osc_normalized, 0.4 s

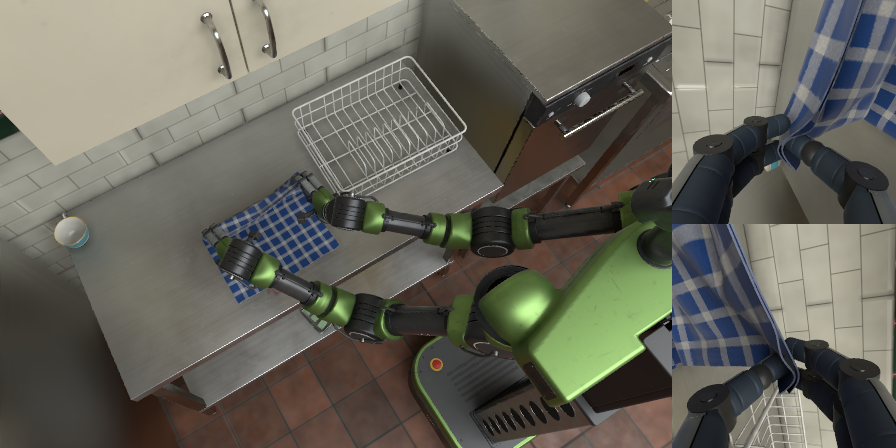R 677 347 1078, 96 11 -24, 25 -6 97, 0, tips 0 -4 145, 12 7 148, -12 3 146. L 660 616 1077, 89 16 -44, -43 -7 -90, 0, tips 0 8 145, 12 -4 147, -12 -4 146. Camera 12 596 2360, 36 -19 -91, -51 -86 -3

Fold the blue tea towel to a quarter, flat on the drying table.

[-0.073, 0.000, -0.029, 0.001, 0.047, -0.026, 1.00, 0.000, 0.000, 0.000, 0.000, 0.000, 0.000, 0.000, 0.000, 0.000, -0.068, 0.000, -0.030, -0.009, 0.029, 0.000, 1.00, 0.000, 0.000, 0.000, 0.000, 0.000, 0.000, 0.000, 0.000, 0.000]
